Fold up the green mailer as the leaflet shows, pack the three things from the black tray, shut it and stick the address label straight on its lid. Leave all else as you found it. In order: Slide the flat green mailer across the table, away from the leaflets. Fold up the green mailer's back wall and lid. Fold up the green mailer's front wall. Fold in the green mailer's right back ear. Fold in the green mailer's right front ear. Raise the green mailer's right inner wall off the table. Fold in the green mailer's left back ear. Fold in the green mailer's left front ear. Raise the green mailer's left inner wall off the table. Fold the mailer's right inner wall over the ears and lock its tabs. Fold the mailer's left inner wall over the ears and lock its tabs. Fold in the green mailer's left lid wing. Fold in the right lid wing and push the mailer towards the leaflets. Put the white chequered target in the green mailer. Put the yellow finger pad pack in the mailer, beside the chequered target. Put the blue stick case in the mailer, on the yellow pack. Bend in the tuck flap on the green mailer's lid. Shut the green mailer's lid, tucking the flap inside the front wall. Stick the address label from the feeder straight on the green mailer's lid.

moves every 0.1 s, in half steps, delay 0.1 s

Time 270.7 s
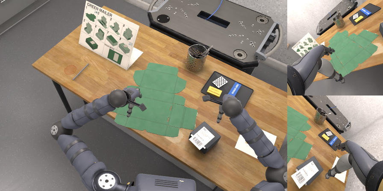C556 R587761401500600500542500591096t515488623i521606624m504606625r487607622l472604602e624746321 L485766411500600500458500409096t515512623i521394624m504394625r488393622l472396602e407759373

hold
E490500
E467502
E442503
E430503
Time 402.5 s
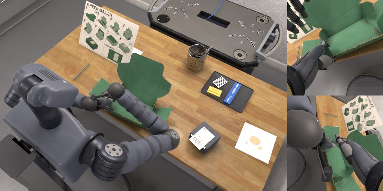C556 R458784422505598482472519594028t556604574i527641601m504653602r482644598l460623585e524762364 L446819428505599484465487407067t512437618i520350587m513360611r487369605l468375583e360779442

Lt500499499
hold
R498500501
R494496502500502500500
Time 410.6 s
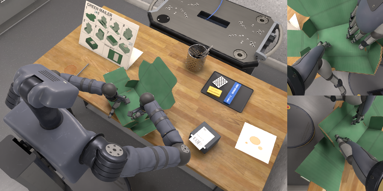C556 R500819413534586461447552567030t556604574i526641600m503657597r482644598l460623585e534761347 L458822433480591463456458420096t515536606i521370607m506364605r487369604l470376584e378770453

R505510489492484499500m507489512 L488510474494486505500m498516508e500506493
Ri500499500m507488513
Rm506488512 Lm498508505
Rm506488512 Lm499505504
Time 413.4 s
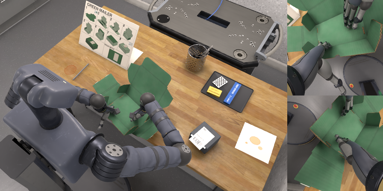C556 R500818412536585463440552561028t556604574i526641601m509652603r482644598l460623585e534759347 L445820416482590460464456418096t515536606i521370607m504369607r487369604l470376584e371775448

Rm490499502 Lm500503502
R506504501m489499501 L500504493
R506498501 L499504488m500503502
R506498501m492499500 L499502481r501504503
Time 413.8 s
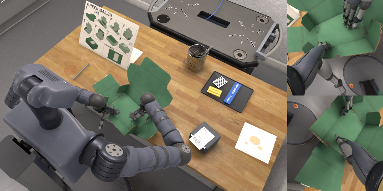C556 R500818412537585463440552561028t556604574i526641600m502653603r482644598l460623585e534759347 L445820415482590460464456418096t515536606i521370607m504369608r487370605l470376584e371775448

Rm495499500 L498502477e508504497
R503500500m496499500 L498504477
Rm497499501 L498504480r500501501
Rm500499501 L498502484
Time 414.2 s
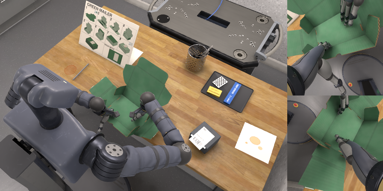C556 R501818412537584461441554560028t556604574i526641600m496653602r482644598l460623585e534759347 L445820411482590460464456418096t515536606i521370607m504370609r488372606l470376584e373776447

Rm502499501 L501502487r501500500
R500502500m502499501 L505498496
R500506500m503500501 L508490504r500500499
R500514497m503499501 L509460509r500499499
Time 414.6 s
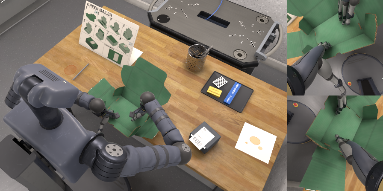C556 R501818412538584461441554561028t556604574i526641600m498652602r482644598l460623585e534759348 L445820409482589459464455418096t515536606i521370607m504371609r488371606l470376584e374777446

R501522492m503500500 L510426510499500498500m500499499r499498499e530464535
R501522492m504500500 L514414522504498485500e518436559
L516422540508494470500m500498499r500499499e483438554
R499516496m505498502 L513444559508492460500e437456533
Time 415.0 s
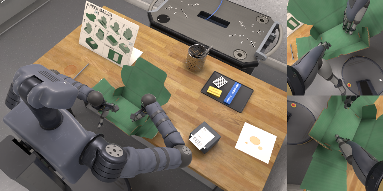C556 R502819411536586464441551563029t556604574i526641600m499654600r482644598l460623585e535759345 L448805412490591461461460417096t515536606i521370607m504371609r487370605l470376584e378770453

Rm506498503 L508468576509492454500e401474510
Rm507498503 L504492591509492451500e374480493
Rm507498503 L501512600511492450500e366474481
Rm508498503 L500522609513490449500e374468473
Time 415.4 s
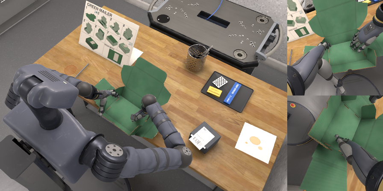C556 R502819411535587465441550564029t556604574i526641600m500654601r482644598l460623585e535760344 L451799430523592468456480412096t515536606i521370607m504370608r488369604l470376584e359762457

Rm509497503 L498526610513490449500e396470469
Rm509497503 L497520574508494467500
R496514495m509497503 L497510530503498488500
Rm510497503
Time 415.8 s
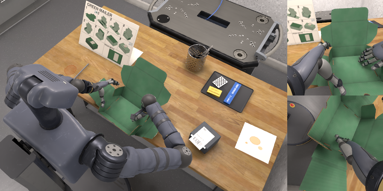C556 R502819412535587465442550564029t556604574i526641600m502654601r482644598l460623585e535760344 L452803448550583476457499410096t515536606i521370607m504370608r488369604l470376584e338757452

hold
Rm510497504 Li503503504m500503504
Li504498499
Li504496498m500503504
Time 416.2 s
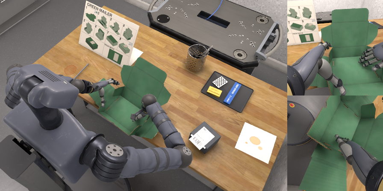C556 R502819412535587464442550564029t556604574i526641600m504655601r482644598l460623585e535760344 L452803448550583476458499409096t515536606i523371608m504371611r488369604l470376584e337757451

Rm508495505 Li502495496m500503504
Rm508495505 Li501497498m500503504
Li500497498m500503503
Li500498499m500502503
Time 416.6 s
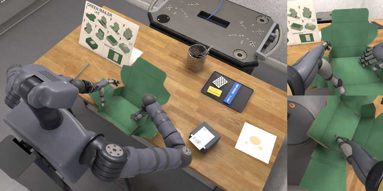C556 R502819412535586464442550564029t556604574i526641600m505655601r482644598l460623585e535760345 L452803448550583476458499409096t515536606i526366605m504375616r488369604l470376584e337757451

Rm507495505 Li500498499m500500502
Li500498499m500499501
Rm507496504 Li500498498m500497499
Rm507495505 Li500497498m500497499
Rm506494506 Lm500497499
Li500498499m500498500
Ri500499500 Li500498498m500502503
Lm500494497
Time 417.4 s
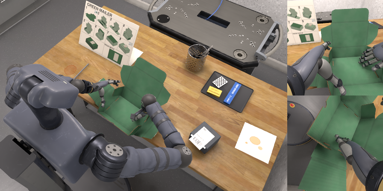C556 R502819412535587464442550564029t556604574i526641600m505654600r482644598l460623585e535760345 L452803448550583476458499409096t515536606i526359601m504371617r488369604l470376584e337757451

Rm506493507 Lm500493496
Ri501505494 Lm500492495
hold
Rm505493508 Lm500497499
